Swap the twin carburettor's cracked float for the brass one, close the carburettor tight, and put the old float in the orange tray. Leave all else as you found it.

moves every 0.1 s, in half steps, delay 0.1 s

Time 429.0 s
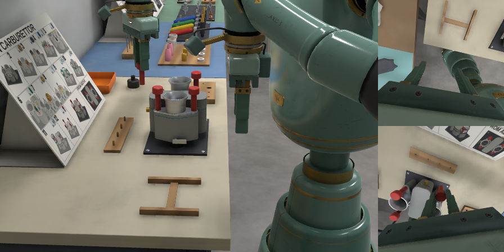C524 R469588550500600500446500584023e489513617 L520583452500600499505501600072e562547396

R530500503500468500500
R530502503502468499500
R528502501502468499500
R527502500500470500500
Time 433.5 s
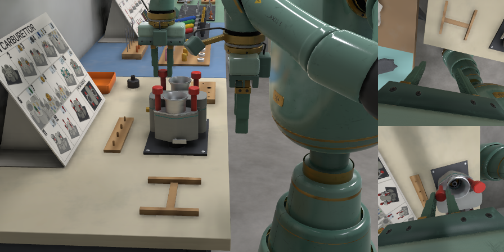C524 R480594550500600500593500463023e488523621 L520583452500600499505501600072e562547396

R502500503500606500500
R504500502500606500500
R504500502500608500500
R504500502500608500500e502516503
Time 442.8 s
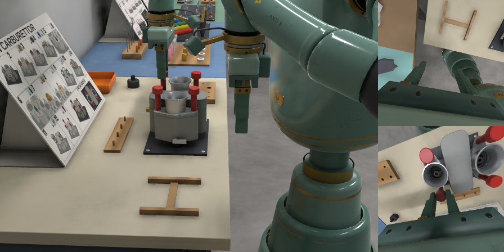C524 R480594550500600500458500409023e490538622 L520583452500600499505501600072e562547396

R503498500500606500500
R503498500500606500500
R502498499500608500500
R502498499500608500500
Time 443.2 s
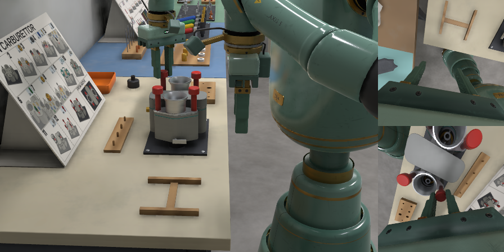C524 R480594551500600500409500459023e491544622 L520583452500600499505501600072e562547396

R502498499500606500500
R502498499500606500500
R502498499498604501500
R502498499498584501500
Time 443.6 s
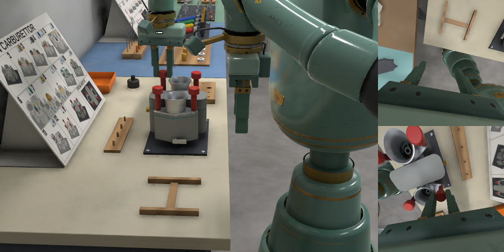C524 R480594551500600501411500546023e492550621 L520583452500600499506501600072e562547396

R502498499500560500500e506526495
R502498499500534500500
hold
hold
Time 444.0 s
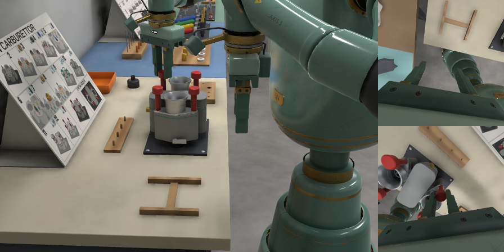C524 R480594551500600501429500570023e493553620 L520583452500600499505501600072e562547396

hold
hold
R502498499497500500514
R502498499497500500513
hold
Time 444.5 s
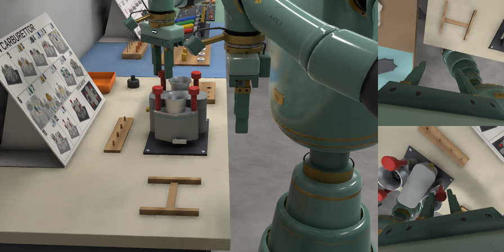C524 R480594551500600500428500570036e493553620 L520583452500600499505501600072e562547396

hold
R501500502500486500500
R501500502501466502500
R500498500501440502500
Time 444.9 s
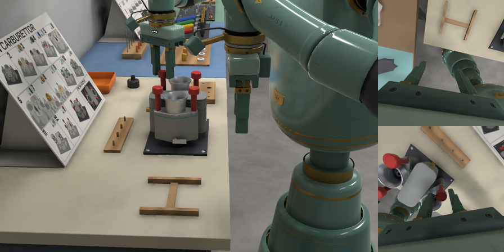C524 R480594551500600500420500561036e493552621 L520583452500600499505501600072e562547396

R500498500500412500500
R500498500500398500500
R500498500500394500500
R500498500500394500500
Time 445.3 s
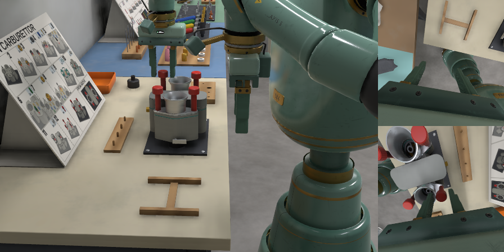C524 R480594550500600500402500483036e491546622 L520583452500600499505501600072e562547396

R501498502500394500500
R501498502500392500500
R500500500500392500500
R500500500500394500500
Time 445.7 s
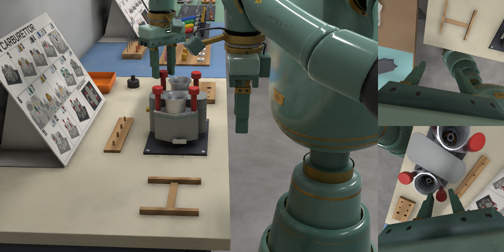C524 R480594550500600500437500422036e490540622 L520583452500600499505501600072e562547396

R501498502500394500500
R503498500500392500500
R503500500500392500500
R500500500500394500500
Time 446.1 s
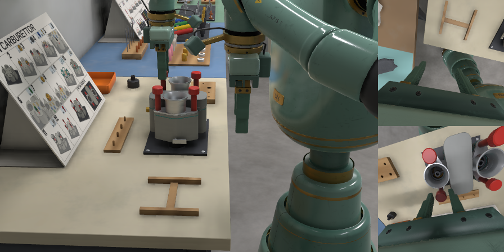C524 R481594550500600500513500401036e489535622 L520583452500600499505501600072e562547396

R500498500500394500500
R500498500500394500500
R500498500500392500500
R500498500499392498500
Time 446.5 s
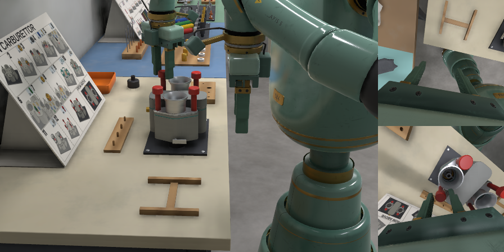C524 R480594550499600500581501441036e489530621 L520583452500600499505501600072e562547396

R503500500499394498500
R501500502500394500500
R500498500500392500500
R500498500500392500500
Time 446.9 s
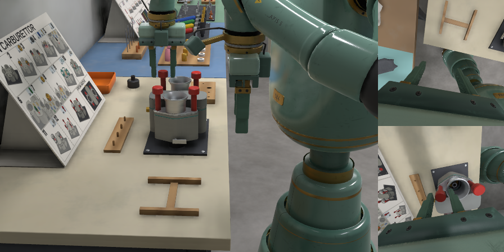C524 R481594550500600500598500518036e489525621 L520583452500600499505501600072e562547396

R500500500500394500500
R501500502500394500500
R501498502500392500500
R501498502500392500500
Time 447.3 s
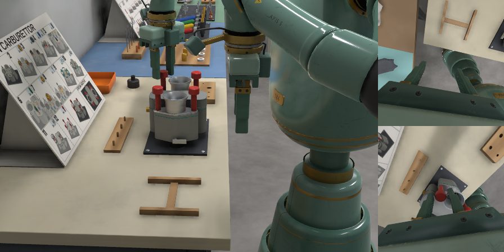C524 R481594551500600500545500589036e489521620 L520583452500600499505501600072e562547396

R500498500500394500500
R500500500500394500500
R500500500500392500500
R502498499500392500500
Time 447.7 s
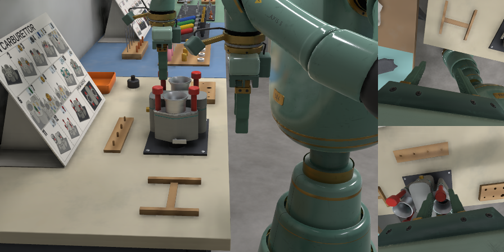C524 R480594551500600500476500597036e489517619 L520583452500600499505501600072e562547396

R502498499502394499500
R500498500502406499500
R500498500500426500500
R501500502500454500500
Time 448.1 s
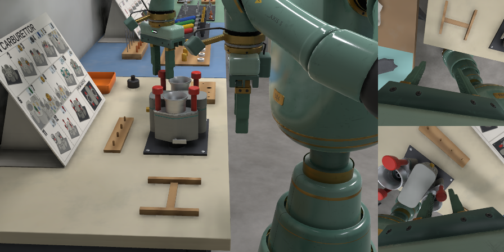C524 R480594551500600500420500560036e489513618 L520583452500600499505501600072e562547396

R501500502500480500500
hold
hold
R500498500500502500493
